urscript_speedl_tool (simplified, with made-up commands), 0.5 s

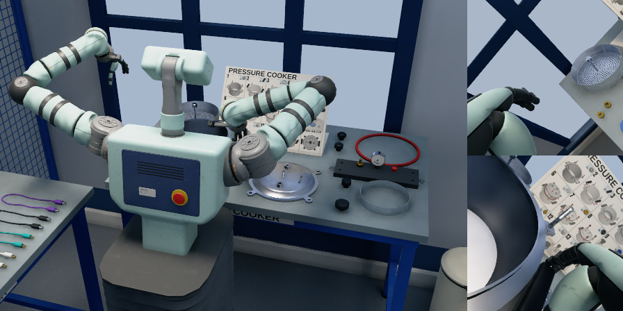R 7 957 1640, 0 100 0, 29 0 96, 81, tips 12 -16 101, 18 90 104, 3 89 105. L -425 781 1822, 0 100 0, -28 0 -96, 81, tips 13 22 97, 17 -100 97, 3 -101 99. Base. Camera 1924, -1 52 85, 100 1 0

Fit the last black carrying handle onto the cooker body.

right: speedl(in_tool([0.001, -0.001, 0.009, -0.01, 0.00, 0.00]), a=5)
right: rq_move(11)
right: set_thumb([0.003, 0.009, 0.002])
right: set_index([-0.001, -0.006, 0.002])
right: set_middle([-0.001, -0.003, 0.001])
left: speedl(in_tool([0.000, 0.000, 0.000, 0.00, 0.00, 0.00]), a=5)
left: rq_move(0)
left: set_thumb([0.000, 0.000, 0.000])
left: set_index([0.000, 0.000, 0.000])
left: set_middle([0.000, 0.000, 0.000])
set_base([0.000, 0.000, 0.000])
